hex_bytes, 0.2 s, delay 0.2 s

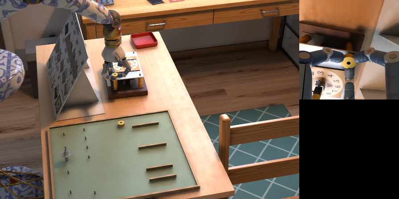R -155 1094 1638, 0 100 0, -99 0 16, 19, tips 0 -18 132, 15 9 133, -14 9 133. Base. Camera 1183, -1 59 80, 100 2 0

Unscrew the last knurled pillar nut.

7FC802801806809DABCF88007C37FC83381E7F97CD8267FE800800800
